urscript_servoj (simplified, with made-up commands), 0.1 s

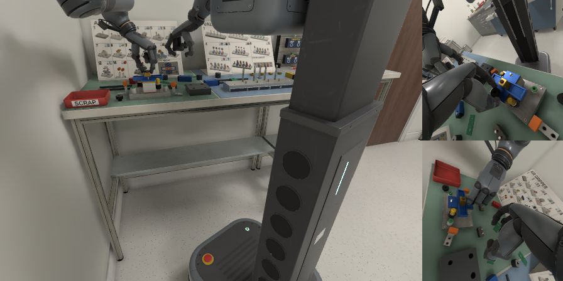R joints 99 59 -104 111 -116 39 -118, 511 -29 987, 1 1 -100, 89 46 1, 21, tips 17 21 108, 26 72 109, 6 44 75, -13 40 67. L joints 59 37 -51 73 104 -97 -94, 558 103 946, 0 -1 -100, 75 66 -1, 10, tips 17 -29 123, 25 -68 125, 6 -44 74, -13 -40 66. Torso joints 711. Base. Camera -278 454 1104, 68 -55 -48, -63 -78 1
right: servoj([1.7361, 1.0239, -1.8223, 1.9370, -2.0252, 0.6813, -2.0508])
right: rq_move(200)
right: set_thumb([0.017, 0.021, 0.108])
right: set_index([0.026, 0.072, 0.109])
right: set_middle([0.006, 0.044, 0.075])
right: set_ring([-0.013, 0.040, 0.067])
left: servoj([1.0365, 0.6405, -0.8864, 1.2801, 1.8200, -1.6993, -1.6391])
left: rq_move(228)
left: set_thumb([0.017, -0.029, 0.123])
left: set_index([0.025, -0.068, 0.125])
left: set_middle([0.006, -0.044, 0.074])
left: set_ring([-0.013, -0.040, 0.066])
set_torso([0.711])
set_base([0.000, 0.000, 0.0000])

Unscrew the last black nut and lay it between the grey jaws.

right: servoj([1.7370, 1.0202, -1.8207, 1.9370, -2.0259, 0.6846, -2.0476])
right: rq_move(201)
left: servoj([1.0738, 0.5972, -0.9103, 1.2207, 1.8107, -1.7845, -1.7606])
left: rq_move(255)
left: set_thumb([0.018, -0.037, 0.121])
left: set_index([0.025, -0.061, 0.123])
left: set_middle([0.006, -0.044, 0.071])
left: set_ring([-0.013, -0.040, 0.063])
set_base([0.000, 0.000, -0.0002])
